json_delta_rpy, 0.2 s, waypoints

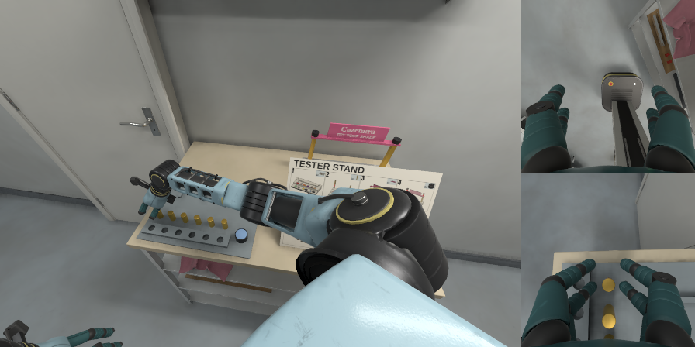R 679 -156 60, 46 26 -85, 49 -87 0, 32, tips 19 -24 131, 19 24 131, -19 24 131, -19 -24 131. L 384 151 119, 0 0 -100, 0 -100 0, 112, tips 19 66 131, 19 -66 131, -19 -66 131, -19 66 131. Base. Head -50 45. Camera 107 -62 665, 45 -55 -70, -77 -64 0

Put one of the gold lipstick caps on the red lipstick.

{"right": {"position": {"x": 3.1, "y": 1.9, "z": -6.7}, "rotation": {"roll": -0.1, "pitch": -0.2, "yaw": -0.1}, "index": {"index_x": 0.0, "index_y": -0.2, "index_z": -0.1}, "middle": {"middle_x": 0.0, "middle_y": 0.3, "middle_z": -0.1}, "ring": {"ring_x": 0.0, "ring_y": -0.1, "ring_z": 0.0}}, "left": {"position": {"x": -0.3, "y": -0.1, "z": 0.1}}, "base": {"forward": -0.1, "left": -0.1, "turn_left": 0.0}}
